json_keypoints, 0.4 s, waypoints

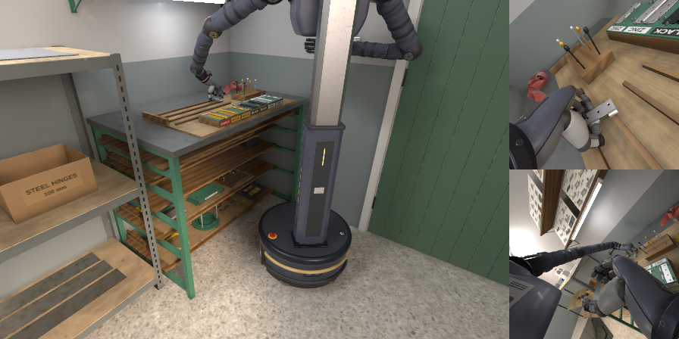R 235 -7 1221, -75 66 9, 66 75 -1, 45, tips 15 17 124, 21 77 125, 4 77 125, -12 78 122, -27 80 109. L 443 494 877, -7 -5 -100, -59 81 0, 17, tips 17 -24 106, 17 -68 108, 6 -43 67, -10 -40 60, -21 -40 54. Base. Camera -1298 386 1314, 88 -6 -46, -7 -100 1
{"right": {"points": [325.0, -85.3, 1209.7, 213.6, -31.2, 1221.2, 256.5, 17.9, 1220.4], "thumb": [15.1, 16.6, 124.3], "index": [21.0, 76.9, 125.5], "middle": [4.0, 76.7, 125.2], "ring": [-12.4, 77.6, 121.7], "little": [-27.3, 79.8, 109.4]}, "left": {"points": [450.6, 500.3, 996.5, 431.9, 509.3, 876.9, 453.7, 479.5, 877.0], "thumb": [16.9, -24.0, 106.4], "index": [17.3, -68.3, 107.8], "middle": [6.5, -43.4, 67.1], "ring": [-9.8, -40.1, 59.7], "little": [-21.4, -39.8, 54.4]}, "base": [0.0, 0.0, 0.000]}

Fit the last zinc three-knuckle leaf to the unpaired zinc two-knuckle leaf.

{"right": {"points": [325.1, -85.2, 1209.7, 213.7, -31.2, 1221.2, 256.6, 18.0, 1220.4], "thumb": [15.1, 15.8, 124.4], "index": [21.0, 77.7, 125.6], "middle": [4.1, 76.4, 125.2], "ring": [-12.5, 77.4, 121.7], "little": [-27.3, 79.6, 109.4]}, "left": {"points": [450.8, 500.4, 998.4, 436.4, 503.4, 878.8, 449.3, 485.7, 878.8], "thumb": [16.8, -26.7, 105.4], "index": [18.1, -63.5, 106.4], "middle": [6.5, -44.4, 65.1], "ring": [-9.8, -41.1, 57.7], "little": [-21.4, -40.8, 52.5]}, "base": [0.0, 0.1, 0.000]}
